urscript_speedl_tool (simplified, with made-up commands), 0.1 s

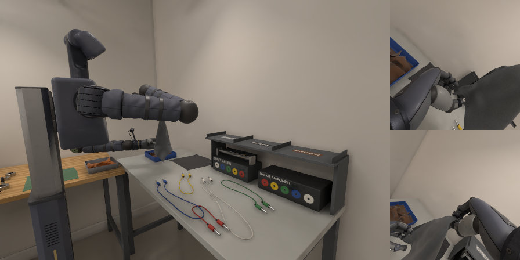R -185 59 1125, 20 87 46, 34 -50 80, 0, tips 15 45 122, 21 56 125, 5 55 125, -12 51 122, -28 53 109. L -229 259 1183, 88 0 -47, -47 0 -88, 29, tips 15 -25 125, 21 -69 126, 4 -70 125, -12 -70 122, -28 -71 109. Base. Camera 432, 0 15 99, 100 2 0

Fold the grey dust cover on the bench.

right: speedl(in_tool([0.000, 0.000, 0.000, 0.00, 0.00, 0.00]), a=5)
right: rq_move(255)
right: set_thumb([0.000, 0.000, 0.000])
right: set_index([0.000, 0.000, 0.000])
right: set_middle([0.000, 0.000, 0.000])
right: set_ring([0.000, 0.000, 0.000])
right: set_little([0.000, 0.000, 0.000])
left: speedl(in_tool([0.000, 0.000, 0.000, 0.00, 0.00, 0.00]), a=5)
left: rq_move(202)
left: set_thumb([0.001, -0.013, 0.000])
left: set_index([0.000, 0.014, 0.000])
left: set_middle([0.000, 0.012, 0.000])
left: set_ring([0.000, 0.012, 0.000])
left: set_little([0.000, 0.000, 0.000])
set_base([0.000, 0.000, 0.00])
